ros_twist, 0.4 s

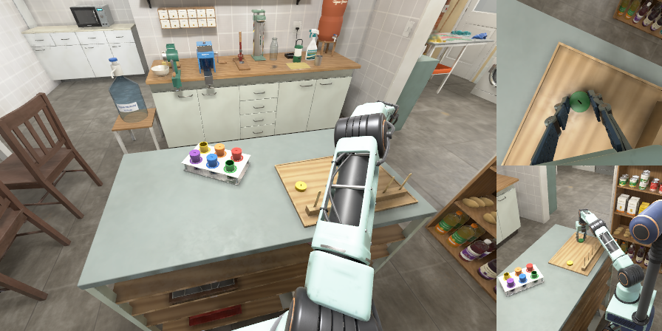R 562 -518 33, 14 -19 -97, -77 -64 1, 44. Base. Camera 1 116 644, 72 -17 -67, -23 -97 0

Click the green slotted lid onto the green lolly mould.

twist: {linear: {x: 0.007, y: 0.051, z: 0.048}, angular: {x: 0.00, y: 0.00, z: 0.13}}
gripper: {position: 0.028}
cmd_vel: {linear: {x: 0.000, y: 0.000}, angular: {z: 0.000}}
